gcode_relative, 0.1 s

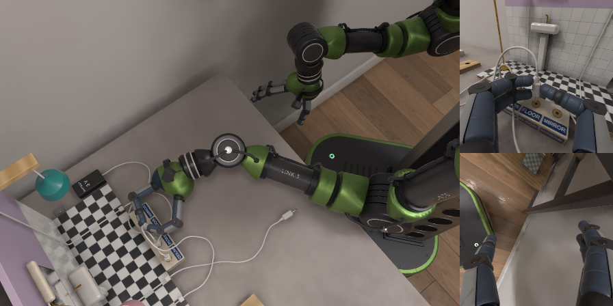R 375 -61 677, 43 18 -88, 90 -14 41, 126, tips 0 -75 146, 12 74 147, -12 74 147. L 599 360 841, 30 95 -13, 95 -30 0, 8, tips 0 13 129, 12 -12 131, -12 -12 131. Camera 379 499 1684, 9 -37 -92, -98 -20 -2

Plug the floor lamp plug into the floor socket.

T2 G91 G1 X0.0 Y0.0 Z0.0 A0.0 B0.0 C0.0 S4.9
